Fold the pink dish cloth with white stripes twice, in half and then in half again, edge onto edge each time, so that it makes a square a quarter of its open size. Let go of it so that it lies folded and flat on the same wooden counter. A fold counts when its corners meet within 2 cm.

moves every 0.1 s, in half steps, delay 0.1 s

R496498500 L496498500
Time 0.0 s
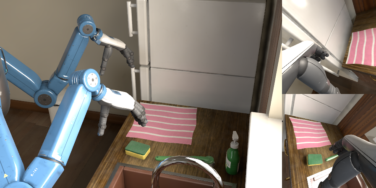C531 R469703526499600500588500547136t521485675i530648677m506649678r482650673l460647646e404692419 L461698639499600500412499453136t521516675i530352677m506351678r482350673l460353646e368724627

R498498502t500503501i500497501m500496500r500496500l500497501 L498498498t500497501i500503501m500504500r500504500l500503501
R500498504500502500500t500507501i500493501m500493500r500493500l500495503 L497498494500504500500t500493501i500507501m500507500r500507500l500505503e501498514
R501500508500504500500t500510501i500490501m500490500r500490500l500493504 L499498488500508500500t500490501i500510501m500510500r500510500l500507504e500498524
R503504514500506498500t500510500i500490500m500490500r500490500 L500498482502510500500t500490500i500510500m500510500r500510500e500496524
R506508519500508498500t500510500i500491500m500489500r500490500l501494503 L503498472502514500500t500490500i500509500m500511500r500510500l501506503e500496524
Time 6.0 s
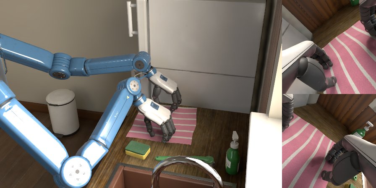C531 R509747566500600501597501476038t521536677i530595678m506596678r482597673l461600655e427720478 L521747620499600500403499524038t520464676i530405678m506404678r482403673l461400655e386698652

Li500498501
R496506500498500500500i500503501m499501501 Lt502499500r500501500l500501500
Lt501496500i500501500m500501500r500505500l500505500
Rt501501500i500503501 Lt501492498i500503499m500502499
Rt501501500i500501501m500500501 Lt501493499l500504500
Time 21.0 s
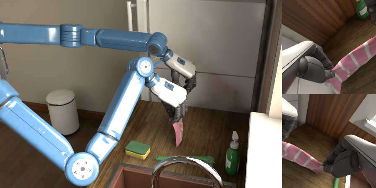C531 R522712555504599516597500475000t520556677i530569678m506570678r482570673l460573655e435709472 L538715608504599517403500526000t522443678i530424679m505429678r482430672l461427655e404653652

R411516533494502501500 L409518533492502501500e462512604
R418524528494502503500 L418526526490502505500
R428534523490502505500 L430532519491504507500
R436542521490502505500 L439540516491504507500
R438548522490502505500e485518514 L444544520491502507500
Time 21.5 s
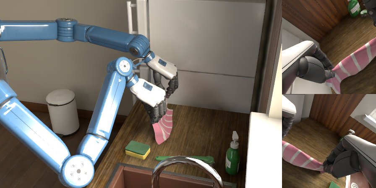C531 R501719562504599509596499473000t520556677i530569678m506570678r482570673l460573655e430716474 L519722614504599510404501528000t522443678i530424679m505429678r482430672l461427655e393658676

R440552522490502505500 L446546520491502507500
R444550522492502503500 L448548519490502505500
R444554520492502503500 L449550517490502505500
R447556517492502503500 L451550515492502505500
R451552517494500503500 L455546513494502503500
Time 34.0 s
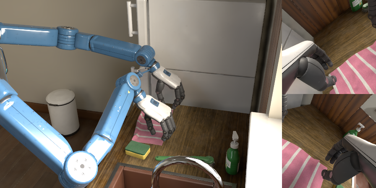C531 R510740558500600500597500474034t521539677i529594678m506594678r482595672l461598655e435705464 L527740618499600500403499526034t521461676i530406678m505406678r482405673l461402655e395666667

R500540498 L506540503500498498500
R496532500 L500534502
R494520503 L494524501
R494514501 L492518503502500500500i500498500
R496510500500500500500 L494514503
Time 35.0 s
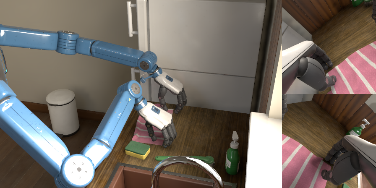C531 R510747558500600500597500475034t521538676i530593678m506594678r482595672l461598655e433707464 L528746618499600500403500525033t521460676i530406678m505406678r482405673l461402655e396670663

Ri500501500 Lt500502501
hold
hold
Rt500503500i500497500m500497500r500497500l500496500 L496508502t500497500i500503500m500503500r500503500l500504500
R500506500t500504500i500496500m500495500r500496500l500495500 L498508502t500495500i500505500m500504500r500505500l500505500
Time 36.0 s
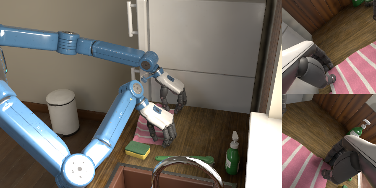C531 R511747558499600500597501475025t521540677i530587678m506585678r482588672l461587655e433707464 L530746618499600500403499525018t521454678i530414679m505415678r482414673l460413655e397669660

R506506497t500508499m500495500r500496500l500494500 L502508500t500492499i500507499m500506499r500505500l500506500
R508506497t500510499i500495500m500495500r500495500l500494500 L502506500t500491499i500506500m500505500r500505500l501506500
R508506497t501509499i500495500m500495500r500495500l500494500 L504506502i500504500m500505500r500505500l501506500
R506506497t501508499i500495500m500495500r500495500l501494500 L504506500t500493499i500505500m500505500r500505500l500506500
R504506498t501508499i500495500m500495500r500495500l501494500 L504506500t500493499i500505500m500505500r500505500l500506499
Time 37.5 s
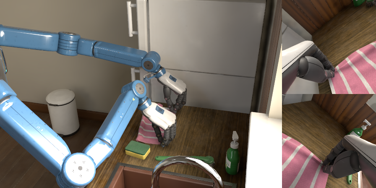C531 R514747557499600500597501475000t521553678i530572678m506569678r482570673l460573655e434707464 L532746617499600500403499525000t520442678i530429678m506430678r482430673l461427655e399669656

hold
hold
hold
hold
hold
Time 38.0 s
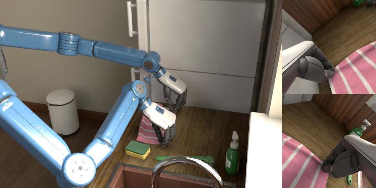C531 R514747557499600500597501475000t521554678i530571678m505569678r482570673l460573655e434707464 L532746617499600500403499525000t520442678i530429678m506430678r482430673l461427655e399669656

hold
hold
hold
hold
R498504498 L494506503i499509497
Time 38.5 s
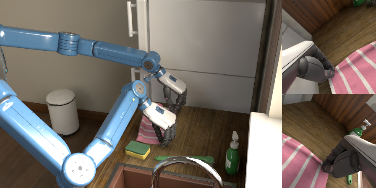C531 R514747557499600500597501475000t521554678i530571678m505569678r482570673l460573655e434707464 L532746617499600500403499525000t520442678i530429678m506430678r482430673l461427655e399669656

R494498501 L492498503500500498500
R490488501498502496500 L488488503500500496500
R484474504497502492500 L482474506497500492500
R477460508497500488500 L475462509497500490500
R469458509497500488500 L469460509497500490500
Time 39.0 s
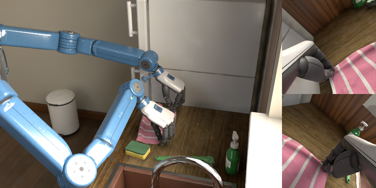C531 R512742558504600499597496474000t521554678i530571678m505569678r482570673l460573655e434707464 L530742618504600499403504525000t520441677i530428679m506431678r482430673l461427655e395669666

R469466509497500490500 L467466507497500490500
R475476509497500492500 L473476507497500492500
R482484506498500496500 L479484506496500496500t501499499i500501499m500497500r500497500l500498500
R490492503498500498500 L488492503i500499499m500496500r500496500l500496500
hold
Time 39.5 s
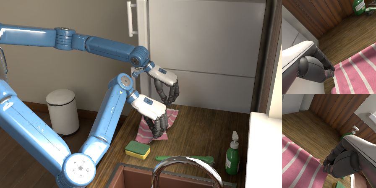C531 R507737559511599497596489474000t521554678i530571678m505569678r482570673l460573655e434707464 L525736620511599497404511525000t520442677i530427679m506430678r482429673l461426655e389670676

L498498498500502500500t501494498i499502499m500499500
L496496500t501495499
hold
Lt501497499
Li500503499
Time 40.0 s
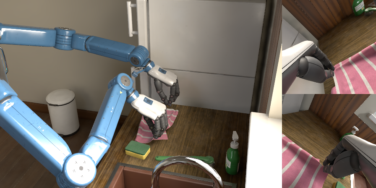C531 R507737559511599497596489474000t521554678i530571678m505569678r482570673l460573655e434707464 L525736620510599497404511525000t520440677i530426678m506427678r482426673l461424655e389670677

hold
hold
Li500502499
hold
hold
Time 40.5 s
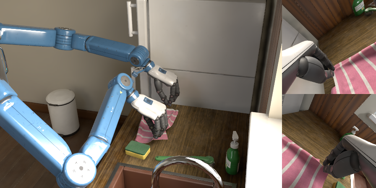C531 R507737559511599497596489474000t521554678i530571678m505569678r482570673l460573655e434707464 L525736620510599497404511526000t520441676i530426678m506427678r482426673l461424655e389670677

hold
hold
hold
hold
hold
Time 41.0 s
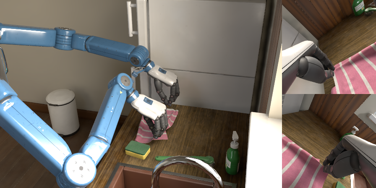C531 R507737559511599497596489474000t521554678i530571678m505569678r482570673l460573655e434707464 L525736620510599497404511526000t520441676i530426678m506427678r482426673l461424655e389670677

hold
hold
hold
hold
hold
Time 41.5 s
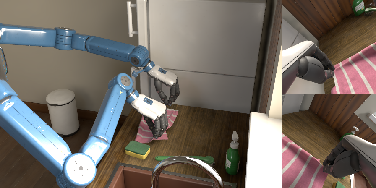C531 R507737559511599497596489474000t521554678i530571678m505569678r482570673l460573655e434707464 L525736620510599497404511526000t520441676i530426678m506427678r482426673l461424655e389670677

hold
hold
hold
hold
hold
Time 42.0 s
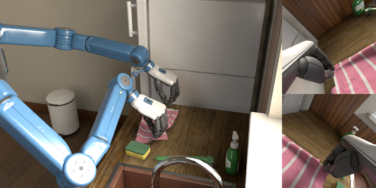C531 R507737559511599497596489474000t521554678i530571678m505569678r482570673l460573655e434707464 L525736620510599497404511526000t520441676i530426678m506427678r482426673l461424655e389670677

hold
hold
hold
hold
hold
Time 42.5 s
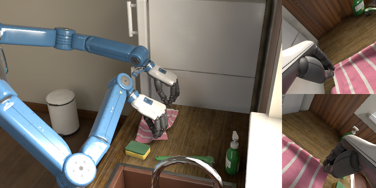C531 R507737559511599497596489474000t521554678i530571678m505569678r482570673l460573655e434707464 L525736620510599497404511526000t520441676i530426678m506427678r482426673l461424655e389670677

hold
hold
hold
hold
hold
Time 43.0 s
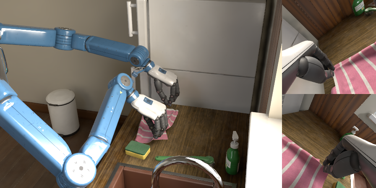C531 R507737559511599497596489474000t521554678i530571678m505569678r482570673l460573655e434707464 L525736620510599497404511526000t520441676i530426678m506427678r482426673l461424655e389670677

hold
hold
hold
hold
hold
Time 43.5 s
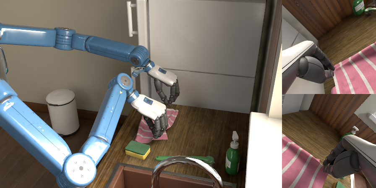C531 R507737559511599497596489474000t521554678i530571678m505569678r482570673l460573655e434707464 L525736620510599497404511526000t520441676i530426678m506427678r482426673l461424655e389670677

Lt501498499
hold
Lt501497499
hold
hold
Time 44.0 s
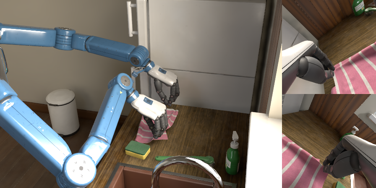C531 R507737559511599497596489474000t521554678i530571678m505569678r482570673l460573655e434707464 L525736620510599497404511526000t520441676i530426678m506427678r482426673l461424655e389670677

hold
hold
hold
Li500501500
hold
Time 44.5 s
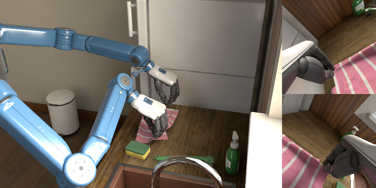C531 R507737559511599497596489474000t521554678i530571678m505569678r482570673l460573655e434707464 L525736620510599497404511526000t520441676i530425678m506427678r482426673l461424655e389670677

hold
Li500502499
hold
hold
hold
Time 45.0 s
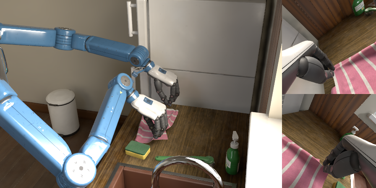C531 R507737559511599497596489474000t521554678i530571678m505569678r482570673l460573655e434707464 L525736620510599497404511526000t520441676i531425678m506427678r482426673l461424655e389670677

hold
hold
hold
hold
hold
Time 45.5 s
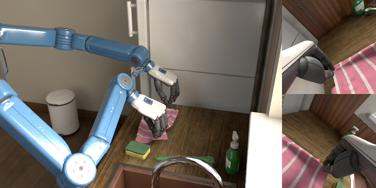C531 R507737559511599497596489474000t521554678i530571678m505569678r482570673l460573655e434707464 L525736620510599497404511526000t520441676i531425678m506427678r482426673l461424655e389670677

hold
hold
hold
hold
hold
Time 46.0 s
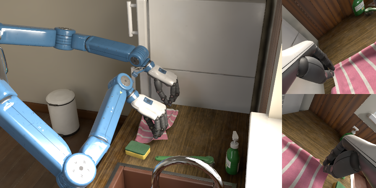C531 R507737559511599497596489474000t521554678i530571678m505569678r482570673l460573655e434707464 L525736620510599497404511526000t520441676i531425678m506427678r482426673l461424655e389670677

hold
hold
hold
hold
hold
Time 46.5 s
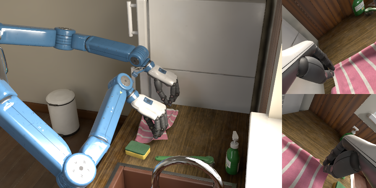C531 R507737559511599497596489474000t521554678i530571678m505569678r482570673l460573655e434707464 L525736620510599497404511526000t520441676i531425678m506427678r482426673l461424655e389670677

hold
hold
Li499502499
hold
hold
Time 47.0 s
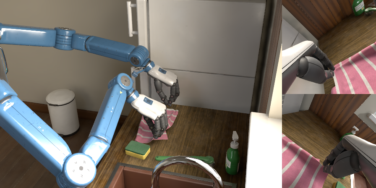C531 R507737559511599497596489474000t521554678i530571678m505569678r482570673l460573655e434707464 L525736620510599497404511526000t520441676i530425678m506427678r482426673l461424655e389670677

hold
hold
hold
hold
hold
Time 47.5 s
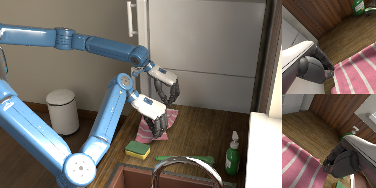C531 R507737559511599497596489474000t521554678i530571678m505569678r482570673l460573655e434707464 L525736620510599497404511526000t520441676i530425678m506427678r482426673l461424655e389670677

hold
hold
hold
hold
hold
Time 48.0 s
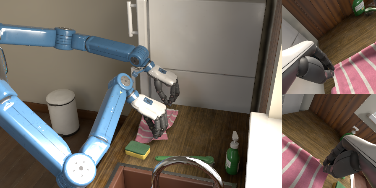C531 R507737559511599497596489474000t521554678i530571678m505569678r482570673l460573655e434707464 L525736620510599497404511526000t520441676i530425678m506427678r482426673l461424655e389670677

hold
Li500502500
hold
hold
hold
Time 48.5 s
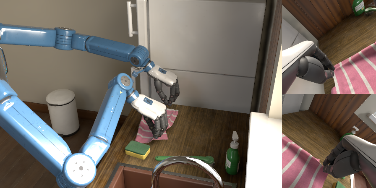C531 R507737559511599497596489474000t521554678i530571678m505569678r482570673l460573655e434707464 L525736620510599497404511526000t520441676i530425679m506427678r482426673l461424655e389670677

Li500502499
hold
hold
hold
hold
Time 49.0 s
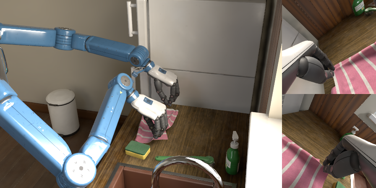C531 R507737559511599497596489474000t521554678i530571678m505569678r482570673l460573655e434707464 L525736620510599497404511526000t520441676i531425678m506427678r482426673l461424655e389670677

hold
hold
hold
hold
hold
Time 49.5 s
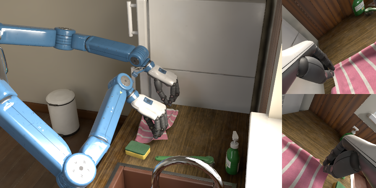C531 R507737559511599497596489474000t521554678i530571678m505569678r482570673l460573655e434707464 L525736620510599497404511526000t520441676i531425678m506427678r482426673l461424655e389670677

hold
hold
hold
hold
hold
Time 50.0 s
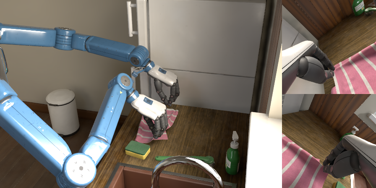C531 R507737559511599497596489474000t521554678i530571678m505569678r482570673l460573655e434707464 L525736620510599497404511526000t520441676i531425678m506427678r482426673l461424655e389670677

hold
hold
hold
hold
hold
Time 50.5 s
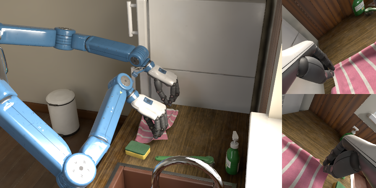C531 R507737559511599497596489474000t521554678i530571678m505569678r482570673l460573655e434707464 L525736620510599497404511526000t520441676i531425678m506427678r482426673l461424655e389670677

hold
hold
hold
hold
hold
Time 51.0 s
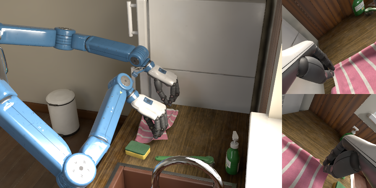C531 R507737559511599497596489474000t521554678i530571678m505569678r482570673l460573655e434707464 L525736620510599497404511526000t520441676i531425678m506427678r482426673l461424655e389670677

hold
L500500498500500502500t501499499i500501500m500499500r500498500l500498500
L506502495500500504500t501507500i500493501m500493500r500492500l500492501
L511504491503500506500t500515500i500493499m500484502r501491499l500486501
L515508488503502508500t500517501i500484500m500488500r501491499l500490500
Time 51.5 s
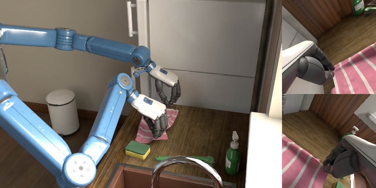C531 R507737559511599497596489474000t521554678i530571678m505569678r482570673l460573655e434707464 L526737619507600498404508526006t521447676i530421678m506420678r482420672l461415656e391669673

L517508486503502510500m500490500r500489500l501491499
L517508490503502510500t500505500i500492500l500495499
L511504491505502506500l500496500
L505502493504500504500t501500500i499500500
L500498498502500500500
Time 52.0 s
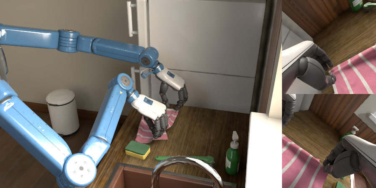C531 R507737559511599497596489474000t521554678i530571678m505569678r482570673l460573655e434707464 L530740616499600500404499528028t521459676i530409678m506410678r483409672l461406655e398667661

hold
Lt500499500i500501500
hold
hold
hold
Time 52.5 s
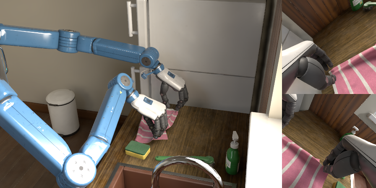C531 R507737559511599497596489474000t521554678i530571678m505569678r482570673l460573655e434707464 L530740616500600500404499528027t521458676i530410678m506410678r483409672l461406655e397667661

L498496498
hold
hold
hold
hold
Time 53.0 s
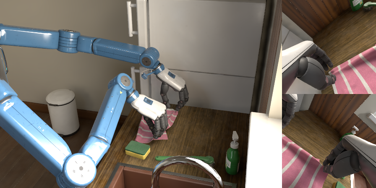C531 R507737559511599497596489474000t521554678i530571678m505569678r482570673l460573655e434707464 L531740616500600500404499528027t521458676i530410678m506410678r483409672l461406655e398667661

hold
hold
L496502500
L496510500
L496518500
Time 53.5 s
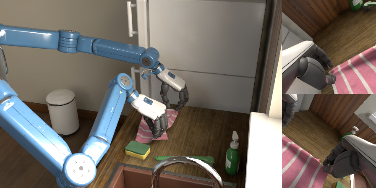C531 R507737559511599497596489474000t521554678i530571678m505569678r482570673l460573655e434707464 L531741616500600500404499528027t521458676i530410678m506410678r483409672l461406655e398668660

L496520502
L494522503
L494520501
L496514500500500500500
L494512501i500499500
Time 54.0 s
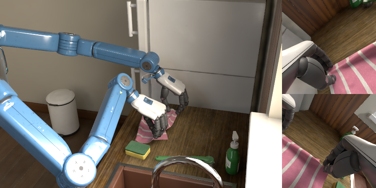C531 R507737559511599497596489474000t521554678i530571678m505569678r482570673l460573655e434707464 L531746616500600500404500528026t521458676i530411678m506410678r483409672l461406655e397670659

L494510501m500499500
L494508503i500498500
hold
hold
L494506501i501498501
